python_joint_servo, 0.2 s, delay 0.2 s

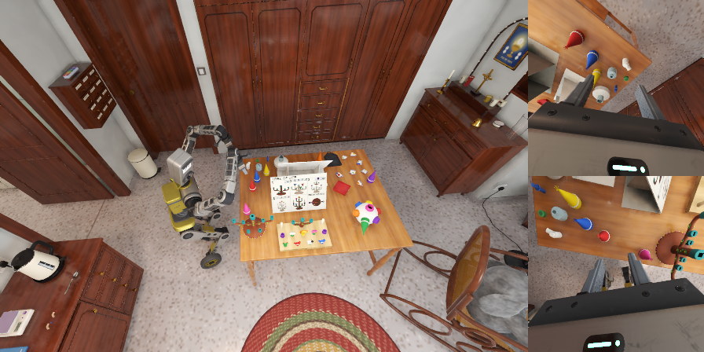R joints 133 28 -94 82 -67 103 55, 454 -127 349, 26 0 -97, 0 -100 0, 42. L joints 138 27 -102 81 -62 98 -127, 455 123 350, 25 0 -97, 0 100 0, 74. Torso joints 301. Base. Camera 167 -1139 1517, 25 59 -77, 90 -44 -4
right.servo_j([2.314, 0.497, -1.633, 1.429, -1.170, 1.791, 0.964])
right.gripper.move(0.042)
left.servo_j([2.406, 0.470, -1.776, 1.415, -1.076, 1.717, -2.216])
left.gripper.move(0.074)
torso.move(0.301)
base.move(0.000, 0.000, 0.000)

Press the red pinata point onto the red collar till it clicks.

right.servo_j([2.315, 0.499, -1.633, 1.433, -1.169, 1.792, 0.965])
left.servo_j([2.406, 0.470, -1.776, 1.417, -1.076, 1.716, -2.214])
base.move(-0.002, 0.001, -0.234)
